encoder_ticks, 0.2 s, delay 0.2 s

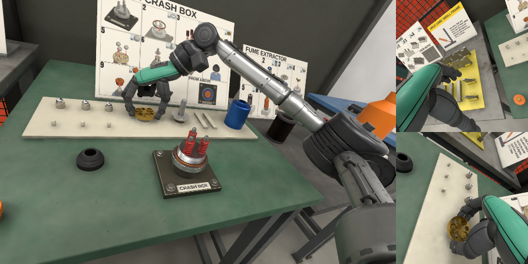R joints 120 65 -80 88 111 -72 -32, 627 -278 24, 0 0 -100, 58 82 0, 45, tips 15 17 124, 24 78 126, 6 77 125, -10 40 60, -21 40 54. L joints 149 33 -63 99 92 -116 66, 469 83 285, 0 0 -100, -100 0 0, 96, tips 15 12 123, 21 -106 124, 4 -106 125, -13 -107 122, -28 -104 102. Torso joints 57. Base. Head -42 14. Camera 257 -62 263, 56 -65 -52, -61 -74 28
3408,2786,1133,3052,3306,1225,1688,45,15,17,124,24,78,126,6,77,125,-10,40,60,-21,40,54,3744,2419,1329,3170,3095,733,2799,96,15,12,123,21,-106,124,4,-106,125,-13,-107,122,-28,-104,102,57,0,0,2048,1571,2207

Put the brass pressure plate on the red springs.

3421,2777,1144,3038,3308,1201,1692,30,15,26,123,23,72,125,6,72,124,-10,41,57,-21,41,52,3744,2420,1329,3171,3095,733,2799,96,15,12,123,21,-106,124,4,-106,125,-13,-107,122,-28,-104,102,57,0,0,2048,1571,2207
